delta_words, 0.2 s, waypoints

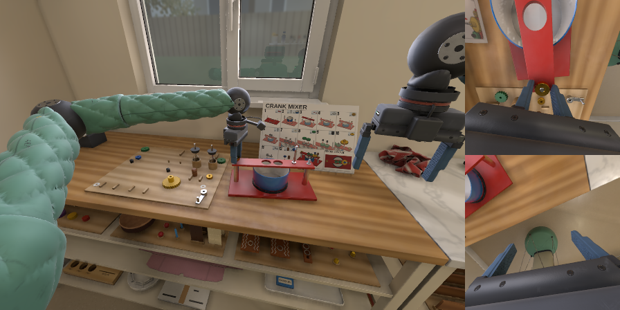R 321 200 314, 0 100 0, 93 0 -37, 110. L 13 339 606, 0 100 1, -39 0 -92, 34. Base. Camera 462, 0 48 88, 100 0 0

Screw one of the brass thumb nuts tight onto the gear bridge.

R right 0 L right 0 close 19
